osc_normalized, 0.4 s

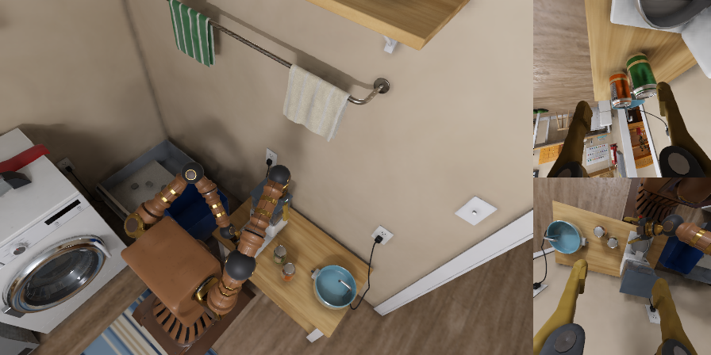R 383 -201 998, -1 0 -100, 0 100 0, 100. L 331 -177 603, 29 -62 -73, 91 42 0, 100. Camera -89 -499 1998, 46 34 -82, 65 -76 5

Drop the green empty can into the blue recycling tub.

[0.000, 0.000, 0.000, 0.000, 0.000, 0.000, -1.00, 0.281, -0.120, -0.083, -0.024, -0.009, 0.108, -1.00]
